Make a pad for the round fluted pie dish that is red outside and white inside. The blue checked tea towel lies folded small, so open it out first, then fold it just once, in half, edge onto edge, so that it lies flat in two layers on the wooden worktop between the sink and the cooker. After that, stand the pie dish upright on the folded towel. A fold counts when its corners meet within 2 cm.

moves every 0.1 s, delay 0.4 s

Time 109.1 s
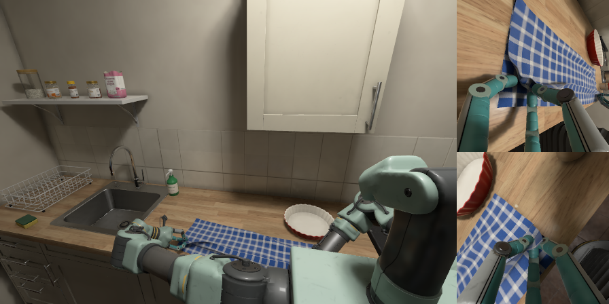C521 R581687392538576552491559420001t500492648i503506648m491507648e610597379 L441685438566564540557423530020t500507646i532481647m492494646e429612358

hold
hold
hold
hold
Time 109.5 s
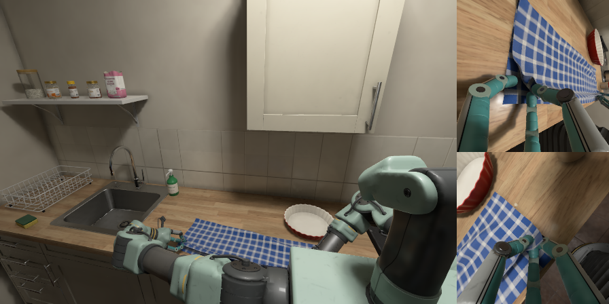C521 R581687391539575553494559420001t500492648i503506648m491507648e608597379 L439685437566564539557423530020t500507645i532481647m492493646e429613358

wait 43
R501497499t500515492i485487488m517488488 Lt500521501i490506500m484494500
R501496499t500503496i498495494m506494494 L502497498t500528501i492505500m478491500
Rt500490498i512503498m493502497 Lt500527500m479491500
R501497498t500485499i517506499m489505499 Lt500508500m491495500
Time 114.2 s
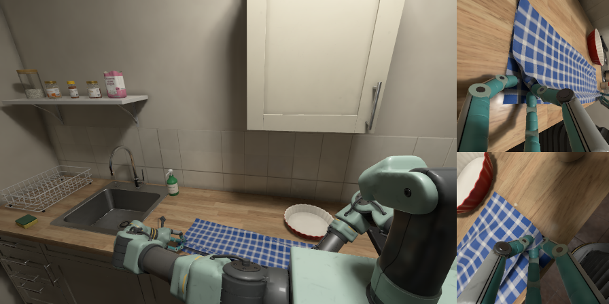C521 R581687391539575553494559420001t500492648i502506648m491507648e608597379 L439685437566564539557423530020t500507645i532481647m492493646e429613358

R501497498t500484500i519506501m487507500 Lt500498500m500499500
Rt500491500i511505501m492504501 Lt500495501m503501501
R500498498499500500500t500498500i504502500 L500497497
R499498496 L498497496
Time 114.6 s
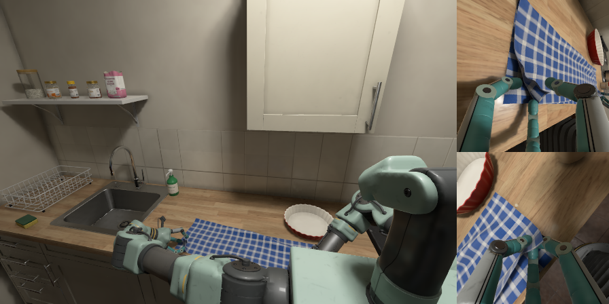C521 R581686391539575553494559420006t500488646i507506645m490506646e608597379 L439685437566564539557423530045t500533646i524486647m474486646e429613358

R496497492497500501500i499500500 L493495493t500499500
R493495488496500502500 L489493490
R490491484493500504500 L484489486
R489487483491500505500 L481485485
